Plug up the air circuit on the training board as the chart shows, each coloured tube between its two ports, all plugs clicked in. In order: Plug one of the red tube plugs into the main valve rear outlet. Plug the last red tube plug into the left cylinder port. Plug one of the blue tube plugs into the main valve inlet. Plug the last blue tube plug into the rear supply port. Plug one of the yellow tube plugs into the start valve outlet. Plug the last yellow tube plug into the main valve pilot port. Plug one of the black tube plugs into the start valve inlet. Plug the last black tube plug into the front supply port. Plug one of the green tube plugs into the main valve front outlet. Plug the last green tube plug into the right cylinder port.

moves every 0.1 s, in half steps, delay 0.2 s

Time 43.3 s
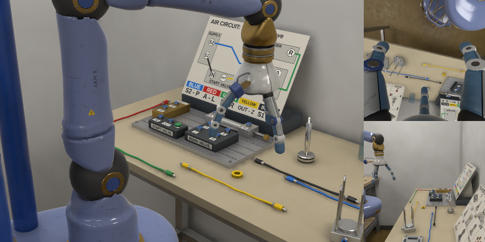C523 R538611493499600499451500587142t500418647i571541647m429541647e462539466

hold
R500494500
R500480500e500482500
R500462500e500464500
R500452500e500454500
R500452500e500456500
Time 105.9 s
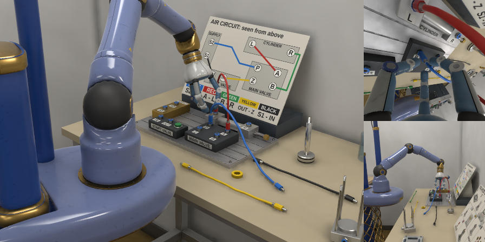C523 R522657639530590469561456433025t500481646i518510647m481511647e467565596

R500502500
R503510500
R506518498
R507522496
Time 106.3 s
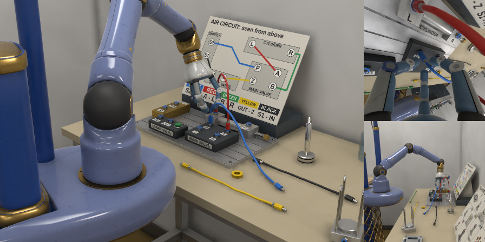C523 R522658639530590468561456433025t500480646i518510647m482510647e467566596

R506524495
R505520496
R505516496
hold
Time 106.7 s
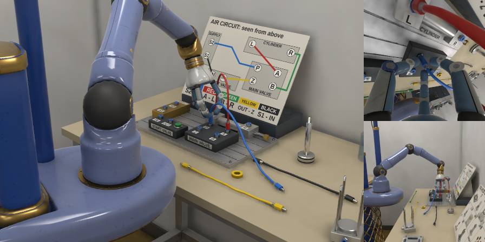C523 R523663638530590468561456433024t500480646i518510647m482510647e468568597

hold
hold
Rt500504501i496497500m504498500
hold
Rt500505500i495497500m504498500
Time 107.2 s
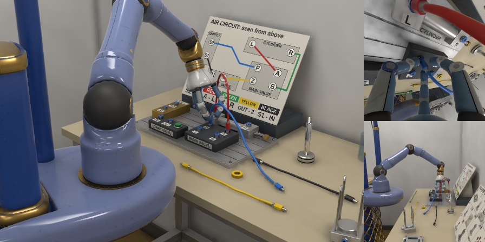C523 R524664638530590468561456433024t500480646i517510647m482510647e468568597

Rt500506500i495497500m505498500
Rt500506500i495497500m505497500
Rt500501499i498499499m502499499
Rt500505496i492496495m508495495
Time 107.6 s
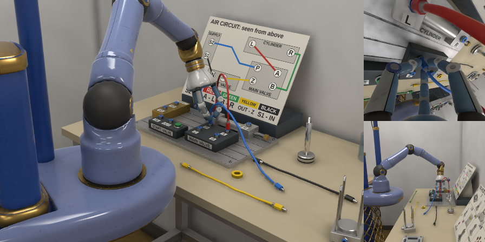C523 R524664638530590469561456433013t500487647i512507647m486508647e468568597

Rt500510494i486492491m515491491
Rt500514492i483491488m518490488
Ri483491489m519490488
Rt500514493i483492489
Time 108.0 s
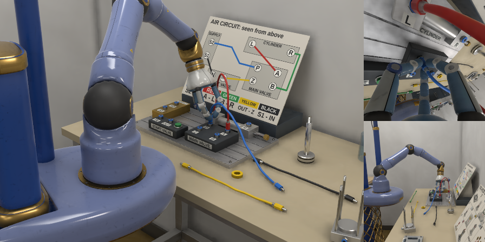C523 R524664638530590469561456433009t500488646i510505646m488507646e468568597

hold
hold
Rm519489488
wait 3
R500492497
R500488497t500512493i484493490m518490489
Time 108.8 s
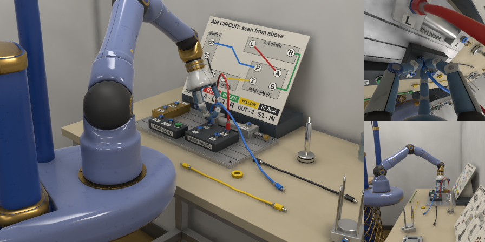C523 R524664638530590469561457433008t500488646i510505645m488507646e468568597

R502486499
R500486500t500514493i483493490m519490488
R500490500
R499490498
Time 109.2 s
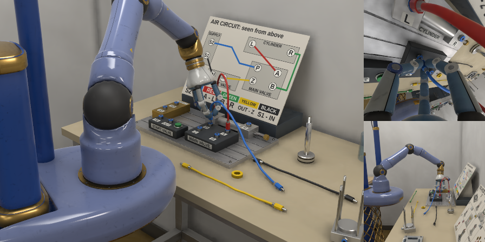C523 R524661638530590469561457433008t500489645i510505645m488507646e468567597

R499490498
R500490500
hold
hold
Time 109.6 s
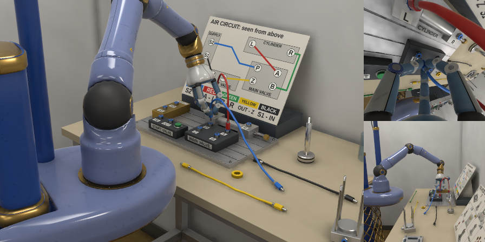C523 R524659638530590469561457433008t500489646i510505646m488507646e468566596

hold
Rt500512493i483493490m518488488
hold
hold
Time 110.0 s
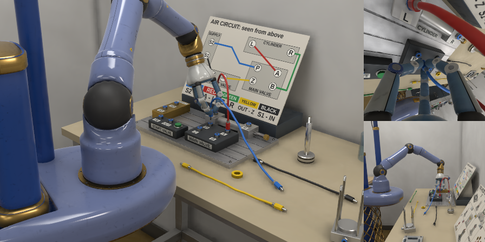C523 R524659638530590469561456433008t500489646i510505646m488507646e468566596

hold
R500502500504500505500
R500504500508500509500
R502504499
hold
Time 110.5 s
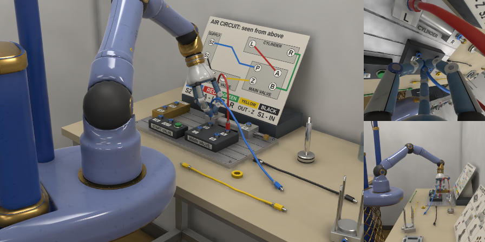C523 R524660638528591470561459433008t500489646i510505646m488507646e469565595

R500500500
hold
hold
R500504500
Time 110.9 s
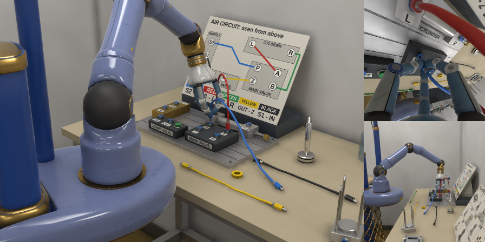C523 R524660638526592472562461432008t500489646i510505646m488507646e470565595

R500508500
R500510500
R502508499i483494490
R502508499
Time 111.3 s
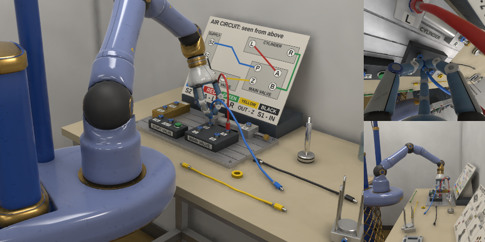C523 R524662638526592472562461432008t500489646i510505646m488507646e470565596

R500508497
R499506498
hold
hold
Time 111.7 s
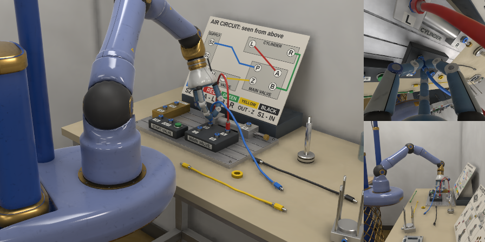C523 R524663638527592472562461432008t500489645i510506645m488507646e470566596

R502502499
hold
Rt500514492i480492488m522487484
R502506499t500517490i477490485m525485481
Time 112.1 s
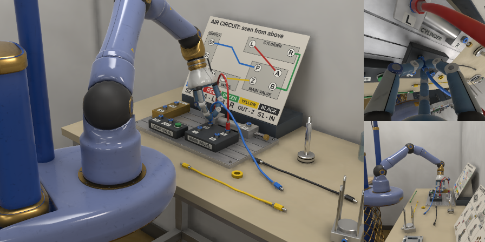C523 R524663638527592472562461432008t500489645i510506645m488507646e470566596

R502510499i477490484
R500514500m525485480
R500518500
R502520499
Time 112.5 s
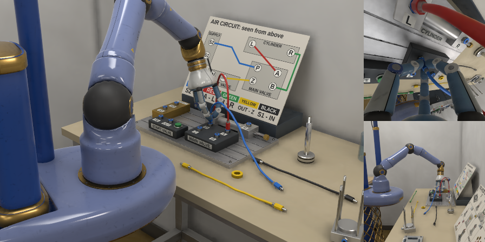C523 R524664638527592472562461432007t500490645i509506645m488507646e470566596

R500520497
R500516497
hold
hold
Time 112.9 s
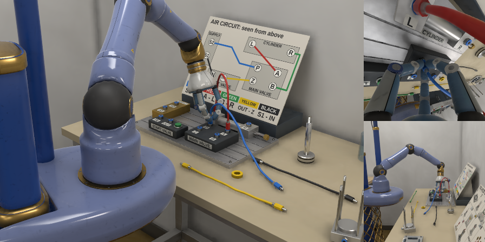C523 R524666638527592472562461432007t500491644i509506645m488508645e470567597

hold
R502502496
R502494496
R502492496
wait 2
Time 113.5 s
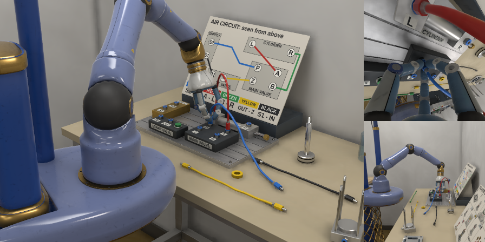C523 R524665638526592472562461432007t500490645i509505645m488507645e470567596

R500502500
R500508500500500500500
R499510498
Rt500512493i482493489m520488487
R500504497t500504498i494497497m507495496
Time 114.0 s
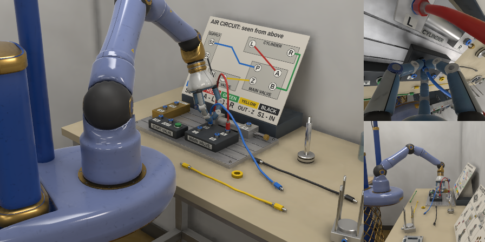C523 R524665638526592472562462432007t500490645i509506645m488507645e470567597

R502500499t500499500i500499500m499500500
R502500499t500498500i501500500m499500500
R500500497t500498500i501501500m499500500
Rt500498500i502501500m499501500
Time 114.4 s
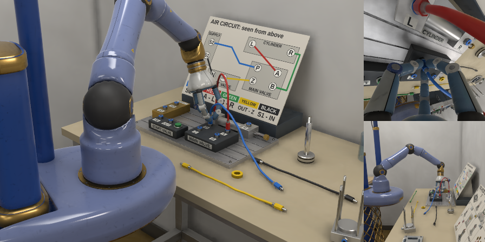C523 R524665638526592472562461432012t500488645i511506646m486508646e470567597

Rt500494501i505503500m496503500
Rt500492501i507504500m495503500
Rt500493501i505503501m497501501
R501496502i503502501
R497480505
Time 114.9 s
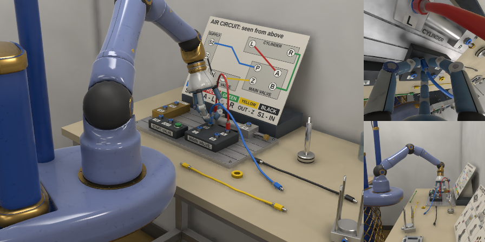C523 R524665638526592472562461432025t500480646i517510646m482511646e470567597

R491458508500498500500
R481436503503490503500
R475422495505480506500
R465420477509468511500
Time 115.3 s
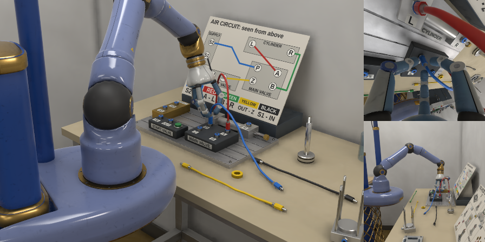C523 R522658639526593473565462434026t500478646i518510646m482510647e469563594

R456428461512458514500
R457440453510452518500
R461450452510450521500
R474460448508450522500
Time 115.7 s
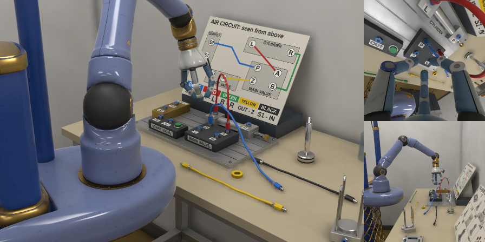C523 R514643633524596488584474452026t500478646i518511646m482510647e466545577

R485466442505450522500
R496474440503450521500
R506482439501450523500
R515486437500450524500
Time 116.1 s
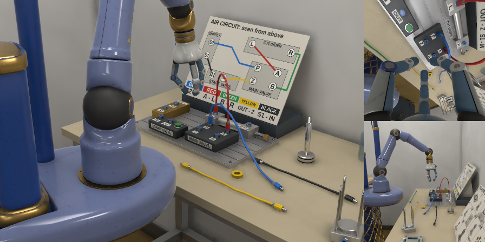C523 R510636622511599499598489485026t500478646i518511646m482510647e469534560

R521488435498448523500
R527490433495450522500
R532494433494450524500
R536498432493450522500
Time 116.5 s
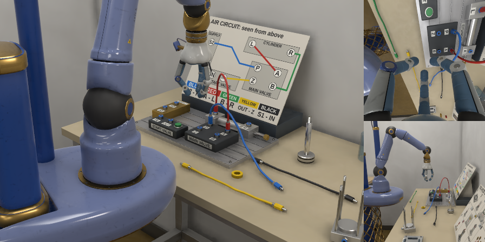C523 R513633608496600500597504522026t500478646i518511646m482510647e474532551

R539502432490448519500
R539504438487448519500
R538506443484450519500
R542512448483450517500
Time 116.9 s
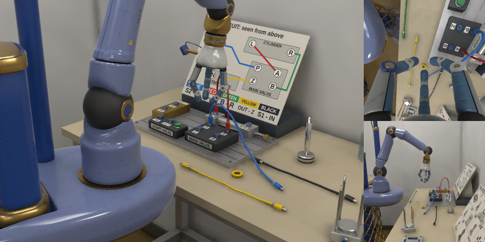C523 R520633594483598490581520555026t500478646i518511646m482510647e480533551

R542518451483450514500
R543524455482450513500e531526536
R544528459481448511500
R545534467479448510500
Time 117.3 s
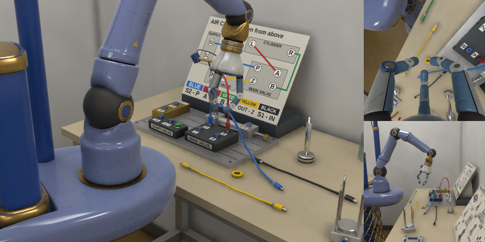C523 R529636583479594472554535576026t500478646i518511646m482510647e487537557

R547540475480450507500
R547548484478450505500
R546554489479448503500
R546558495479448503500
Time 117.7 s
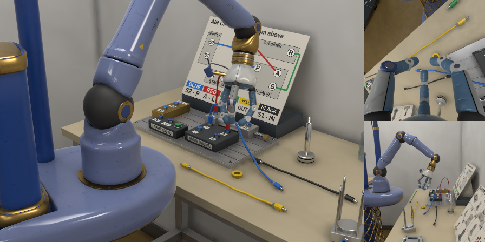C523 R539644577486587452521550584026t500478646i518511646m482510647e494544565

R544560496479448500500
R544560496479450497500
R543556495479450494500
R540552492482454492500
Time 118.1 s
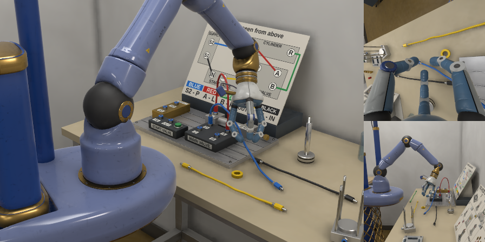C523 R549656575505578437490563577026t500478646i518511646m482510647e498554575

R535550489485458492500
R525546489489464493500
R515540490490470495500
R508530488493478495500
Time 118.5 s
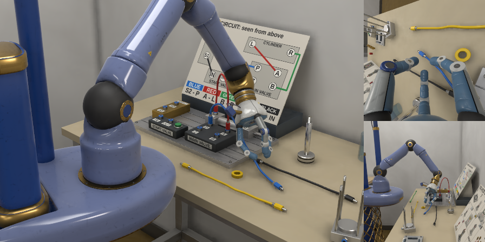C523 R557667573527569433472572563026t500478646i518511646m482510647e498561582

R504522489496484495500
R500512494
hold
hold
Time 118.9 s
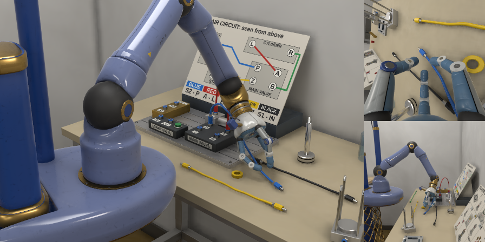C523 R559672571537566435466575557026t500478646i518511646m482510647e497563585

R500500500
R502500499499500498500
R508504491
R514508483
R518512472499502498500
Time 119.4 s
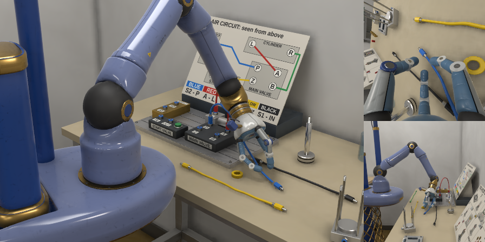C523 R559672570537566434467576556026t500478646i518511646m482510647e497564585

R520512465
R520516465
R515518469500502500500
R510522478
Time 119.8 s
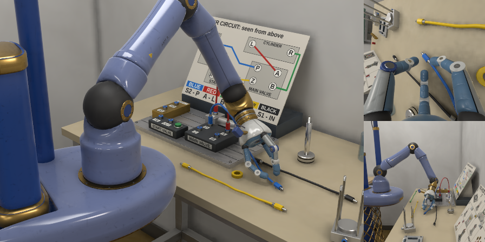C523 R563675564537565434468576556026t500478646i518511646m482510647e500566585

R508522488499500498500
R503518495
R500514500500500500500
hold
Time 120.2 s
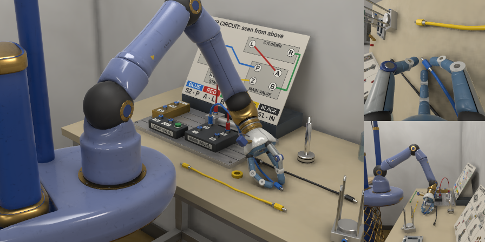C523 R565679561537564433469577556025t500478646i518509646m482509646e502569586

Rm500504501
R500506497t500504500i496502501m504501501
hold
Rt500504500i496502501m504501501
R500504500t500504500i496501501m505501501
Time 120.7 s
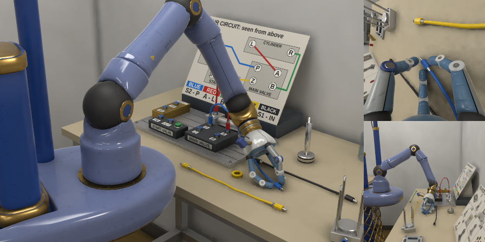C523 R565680561537564433469577556020t500480646i516506645m484505646e503570586

Rt500504500
Rt500504500i498503501
Rt500504500i500504500m500504500
Rt500504501m500504500
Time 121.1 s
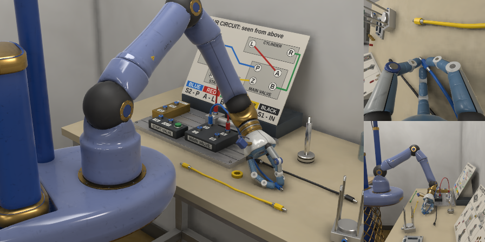C523 R565680561537564433469577556012t500486646i514504646m487504647e503570586

Rt500501499i495501499m506501498
Rt500504497i490498497m511497496
Rt500508494i485495493m516494492
Rt500509495i484495492m516494491
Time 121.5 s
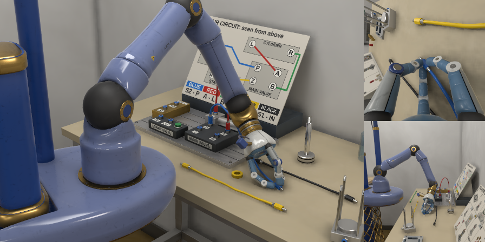C523 R565680561537564433469577556009t500489646i513504646m488504646e503570586

Rt500507497
Rt500505498
Rm516495491
Rt500505497
hold
R497490500501502502500i484496491
R494472500505506503500
R483448502510512505500m517495491
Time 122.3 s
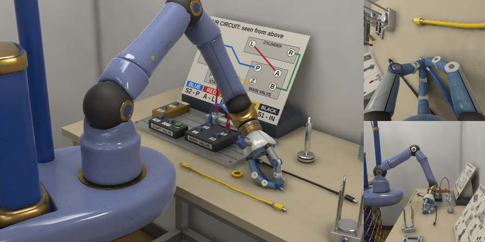C523 R565680561537564433469577556006t500491644i512503645m489502646e503569586

R466430503514520507500t500504498
R440422504516526507500
R416420506521528509500
R397426506523532509500i483496491
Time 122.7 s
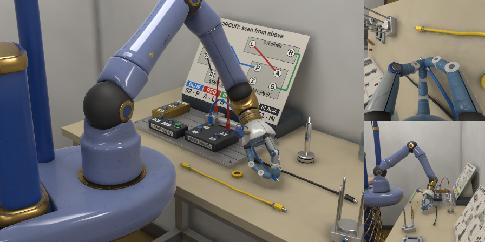C523 R559669561528571435472571565006t500491644i512503645m489502646e499556576

R389436508525532508500
R384444512524532506500
R381446515524532506500
R381448521524534506500
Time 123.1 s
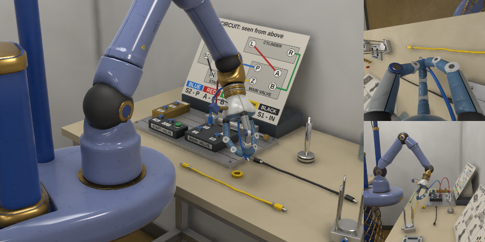C523 R538655563512582444484557581006t500491644i512503645m489502646e488540562

R383450529525534505500t500503499m518496491
R383458542525534502500
R384468555527534501500
R390478568527534501500m518496490
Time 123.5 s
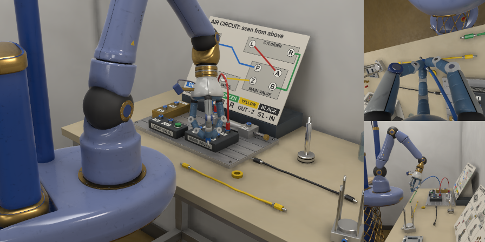C523 R513645569499591459503541591006t500491644i512503645m489502646e475530546

R397486580526534499500
R406490591526534496500
R414494600525532495500
R421496607526532494500
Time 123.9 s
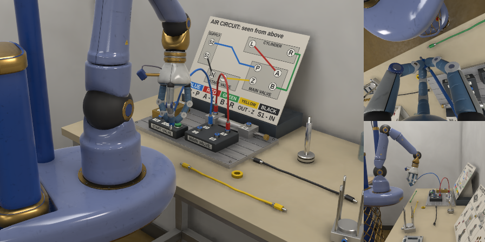C523 R491641584494597477526524594006t500492644i512503645m489502646e468528540

R429500614525532492500i482497491
R441500619525532489500
R459498624525532489500t500502499
R476496629524532488500m519497490e487518561
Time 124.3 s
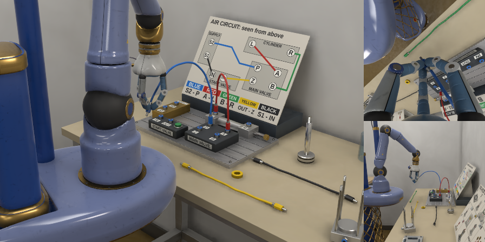C523 R475640606498600494547506588005t500492644i512503645m489502646e466530547

R490498633524532485500
R498502633523530483500
R510506631521530482500
R524510627521532482500
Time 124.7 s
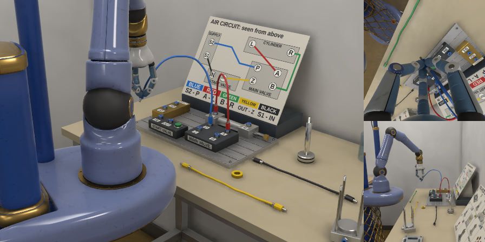C523 R471640633508599509566488574005t500492644i512503645m489502646e463535562

R540514621521532479500i482497490
R558522617519532479500
R571530613517530477500
R573538601516528476500
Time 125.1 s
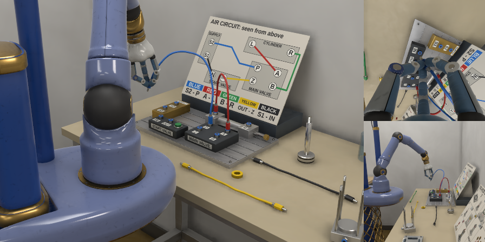C523 R478642659524595518577470556005t500492644i512503645m489502646e459546579

R565542582513528475500
R549544558512528477500
R531546539512524480500m520497489
R514544520508518482500
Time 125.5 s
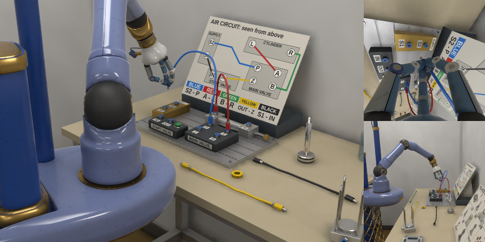C523 R492650678542589518581454535005t500492644i512503645m489502646e456564595

R504538507507514486500
R500526503505508490500
R497512500503504495500
hold
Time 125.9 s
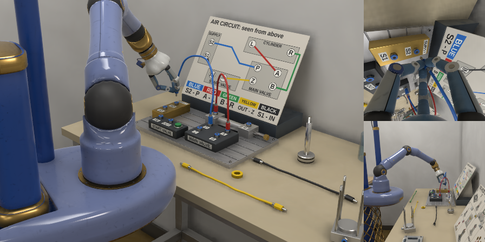C523 R495658682553583516580444523005t500492644i512503645m489502646e451572599

Rt500501500i481497490
hold
R500502500498498501500
R500508500497500503500
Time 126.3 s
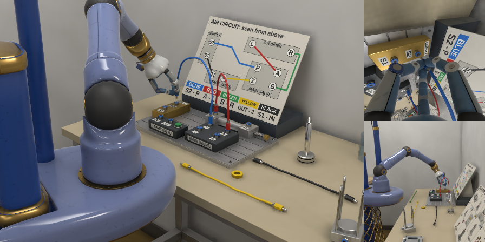C523 R495659682555582516579443521005t500492644i512503645m489502646e450573599

R502510499496500501500
hold
R502500499498500501500
hold
